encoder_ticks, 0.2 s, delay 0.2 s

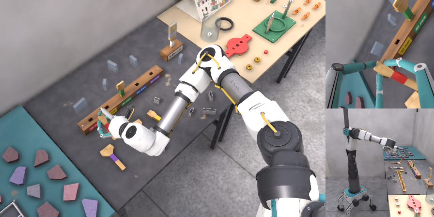R joints 67 66 -98 121 10 -87 -68, 607 -432 144, 63 -53 -57, -44 36 -82, 22, tips 0 -15 199, 17 8 199, -17 9 199. Torso joints 369. Base. Camera 307 160 1188, 5 -53 -84, -100 -10 0
2811,2804,931,3430,2164,1056,1275,22,0,-15,199,17,8,199,-17,9,199,369,0,0,2048

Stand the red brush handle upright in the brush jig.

2766,2713,850,3204,1804,1016,1413,7,0,-10,197,7,5,196,-6,5,195,370,0,0,2048
